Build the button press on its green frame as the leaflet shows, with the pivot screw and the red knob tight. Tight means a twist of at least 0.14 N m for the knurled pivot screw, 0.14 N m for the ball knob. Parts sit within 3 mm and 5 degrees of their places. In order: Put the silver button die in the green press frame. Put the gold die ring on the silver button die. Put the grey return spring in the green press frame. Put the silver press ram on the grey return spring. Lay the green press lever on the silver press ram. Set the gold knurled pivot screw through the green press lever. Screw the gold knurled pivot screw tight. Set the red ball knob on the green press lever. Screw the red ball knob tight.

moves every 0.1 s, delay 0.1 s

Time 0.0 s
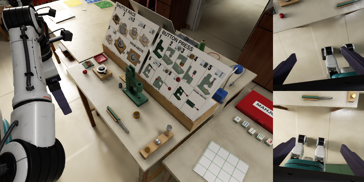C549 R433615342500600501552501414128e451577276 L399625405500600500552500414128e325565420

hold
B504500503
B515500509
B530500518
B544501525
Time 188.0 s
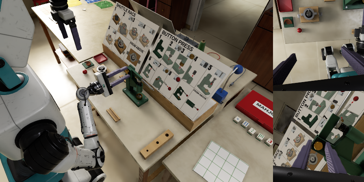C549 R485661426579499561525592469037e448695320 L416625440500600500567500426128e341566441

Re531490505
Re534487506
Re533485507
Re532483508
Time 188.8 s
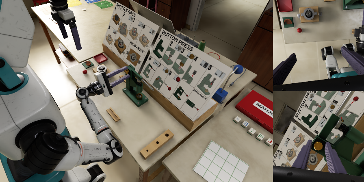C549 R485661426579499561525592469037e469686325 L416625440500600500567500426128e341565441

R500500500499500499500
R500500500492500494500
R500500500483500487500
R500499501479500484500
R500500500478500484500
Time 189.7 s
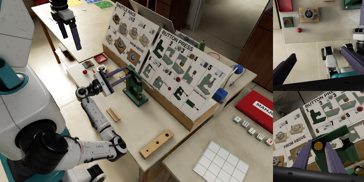C549 R485660426579499561552554434037e474682326 L416625440500600500567500426128e341565441

R500500500479500484500
R500500500479500484500
R500500500478501484500
R500500500478501483500
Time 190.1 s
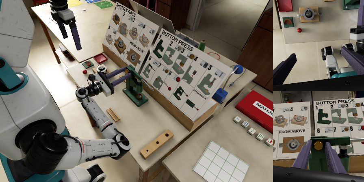C549 R485660426579499562561516422037e477678328 L416625440500600500567500426128e341565441

R500499500478500483500
R501500500478500484500
R500500500479500484500
R500500500478500484500
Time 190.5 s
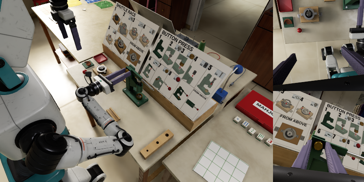C549 R486660426579499561559474424037e481675330 L416625440500600500567500426128e341565441

R500500500478500484500
R500500500479500484500
R500500500479500484500
R500500501478500483500
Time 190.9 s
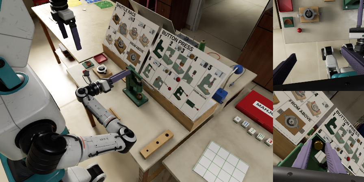C549 R486660425579500562548437439037e484670331 L416625440500600500567500426128e341565441

R500499500478500483500
R500500500478500484500
R500500500479500484500
R500500500479501484500
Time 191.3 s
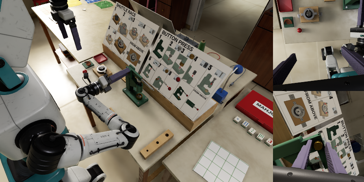C549 R486660426579500562528411465037e487666333 L416625440500600500567500426128e341565441

R500500500478501484500
R500500500478500484500
R500500500478500484500
R500500500478500483500
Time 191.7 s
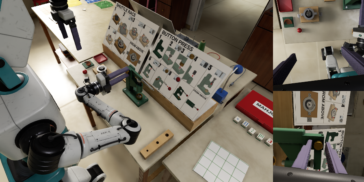C549 R485660426579501561503400497037e489660336 L416625440500600500567500426128e341565441

R500500501478500483500
R500500501480500485500
R500500500487500491500
R500501499495500497500
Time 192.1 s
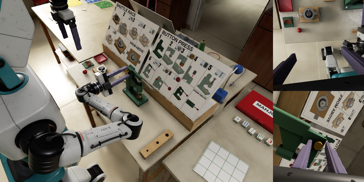C549 R485659426579500561478407529037e491655339 L416625440500600500567500426128e341565441

R500500500
hold
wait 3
R499500501500500500496
R498500501
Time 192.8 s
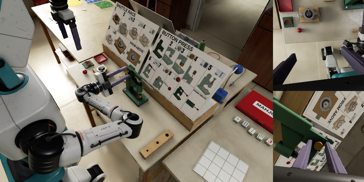C549 R485660426579501561476409533037e491654339 L416625440500600500567500426128e341565441

R500500500
R501500499500500500496
R501500499
R501500500500500500496
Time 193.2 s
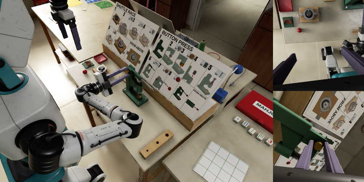C549 R485660426579501561476409533029e491654339 L416625440500600500567500426128e341566441

R500500500
R500500500500500500496
hold
R500500500500500500496
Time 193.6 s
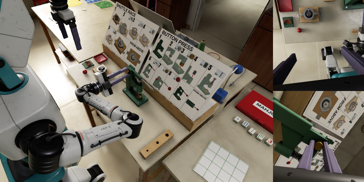C549 R485660426579501561476409533024e491654339 L416625440500600500567500426128e341566441

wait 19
R500500500506500504500
R500500500519500514500
R500500500528500521500
R500500500531500523500
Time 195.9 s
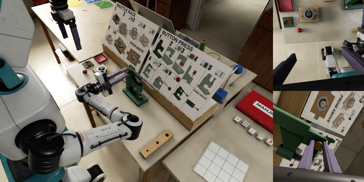C549 R485660426579501561485403521023e490657338 L416625440500600500567500426128e341566441

R500500500531500523500
R500499500531500523500
R500499500531500523500
R500499500531500523500
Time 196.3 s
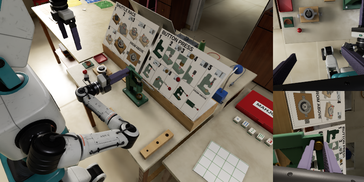C549 R486660426579500561520406474023e486667333 L416625440500600500567500426128e341566441

R500499500531500523500
R500499500531500523500
R500499500531500523500
R500499500531500523500
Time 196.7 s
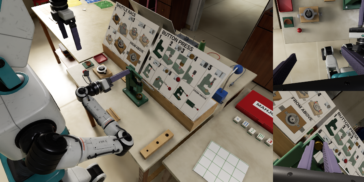C549 R486660426579500561549440437023e480676329 L416625440500600500567500426128e341566441

R500499500531500523500
R500500500531500523500
R500500500531500523500
R500500500531500523500
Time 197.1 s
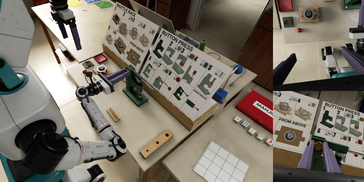C549 R486660426579500561561495421023e472683326 L416625440500600500567500426128e341566441

R500500500531500523500
R500500500531500523500
R500500500531500523500
R500500500531499523500
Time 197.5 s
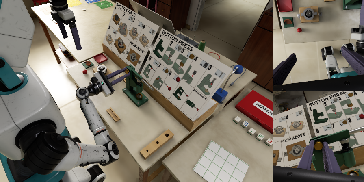C549 R486660426579499561553552432023e464689323 L416625440500600500567500426128e341565441

R500500500531499523500
R500500500530500524500
R500500500530500524500
R500500500531500523500
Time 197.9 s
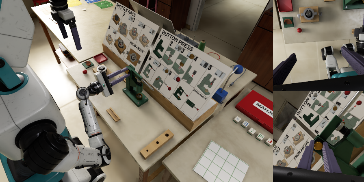C549 R485661426579499561526591467023e455693321 L416625440500600500567500426128e341565441

R500500500525500518500
R500500500513500509500
hold
R500500500500500500500
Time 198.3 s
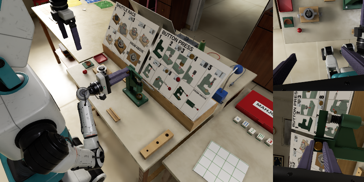C549 R485660426580499561501600500023e448695320 L416625440500600500567500426128e341565441

hold
hold
R500500500500500500514
hold
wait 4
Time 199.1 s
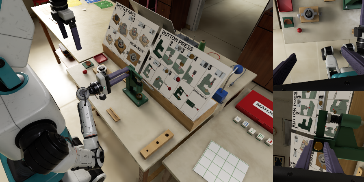C549 R485660426580499561501600501037e448695320 L416625440500600500567500426128e341565441

hold
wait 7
R500500500495500496500
R500500500486500489500
R500500500479500484500
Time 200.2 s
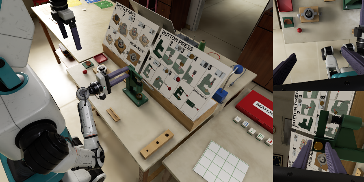C549 R485660426579499561505600495037e448695320 L416625440500600500567500426128e341566441

R500500500476500482500
R500500500475500482500
R500500500476500482500
R500500500476500482500
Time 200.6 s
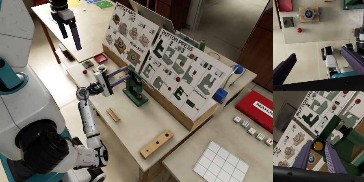C549 R485660426579499561531586460037e453694321 L416625440500600500567500426128e341565441

R500500500476500482500
R499500501476500482500
R500500500476500481500
R501501500476500482500
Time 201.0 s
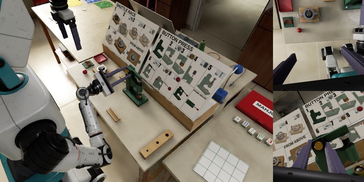C549 R485660426579499561552555434037e457692322 L416625440500600500567500426128e341565441

R501500500476501482500
R500500500476500482500
R500500500476500482500
R500500500476500482500
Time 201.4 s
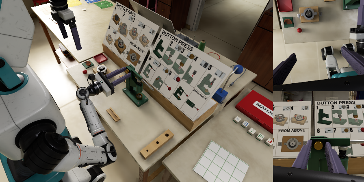C549 R486660426579499562561511422037e462690323 L416625440500600500567500426128e341565441

R499500501476500482500
R500500500476500482500
R500500500476500481500
R500500500476500481500
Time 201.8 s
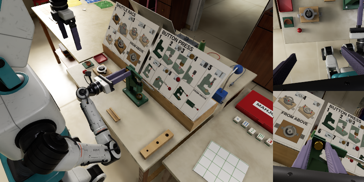C549 R486660426579500562558465426037e467687324 L416625440500600500567500426128e341565441

R500500500476501482500
R501500500476501482500
R500500500476500482500
R500499500476500482500
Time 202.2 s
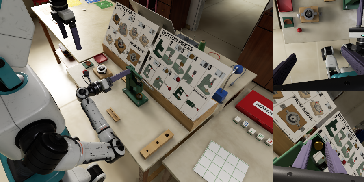C549 R486660426579500561542427446037e471684325 L416625440500600500567500426128e341565441

R500500500475500482500
R500500500476500482500
R500500500476500482500
R500499500476500482500
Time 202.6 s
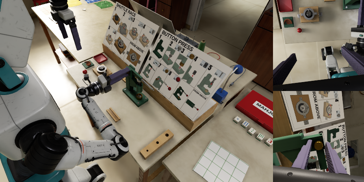C549 R486660426579500561518404478037e476680327 L416625440500600500567500426128e341565441

R500500501481500485500
R500500500490500493500
R500500500
R500500500500500500500
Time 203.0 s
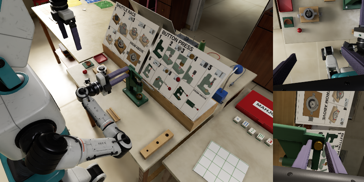C549 R486660426579501561501400501037e479677328 L416625440500600500567500426128e341565441

hold
R500501500
hold
hold
hold
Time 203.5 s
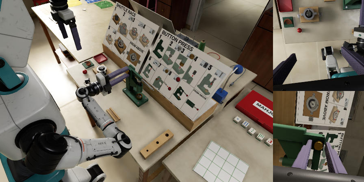C549 R486660426579501561500400500037e479677328 L416625440500600500567500426128e341565441

R500500500500500500496
hold
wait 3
R500500500500500500496
hold
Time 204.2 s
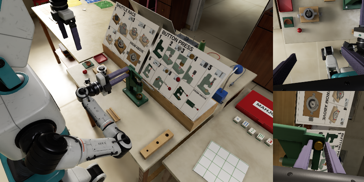C549 R486660426579501561500400500029e479677328 L416625440500600500567500426128e341565441

R500500500500500500496
hold
R500500500500500500496
hold
